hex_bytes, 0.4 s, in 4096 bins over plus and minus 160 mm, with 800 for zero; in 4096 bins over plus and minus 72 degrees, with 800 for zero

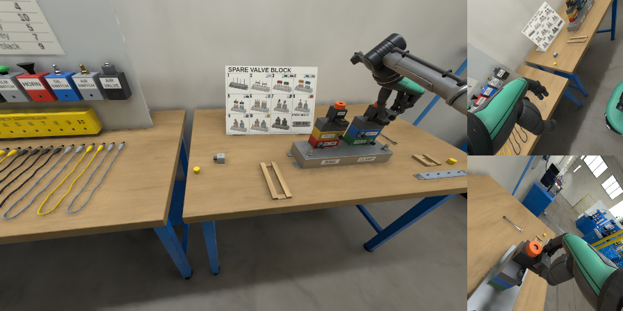R 510 229 500, 21 98 -2, 97 -20 16, 22, tips 15 31 123, 23 68 125, 6 68 125, -10 43 56, -22 42 51. L -347 126 47, 0 100 -1, -40 -1 -91, 55, tips 15 -12 124, 24 -81 125, 6 -82 126, -9 -40 66, -22 -39 59. Base. Camera 429, 2 65 76, 100 -3 0

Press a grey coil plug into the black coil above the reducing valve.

8027F87C1800800800EDD8008008008008008008008008008008008008008008008008008008008008006E8800800800800800800800800800800800800800800800800800800
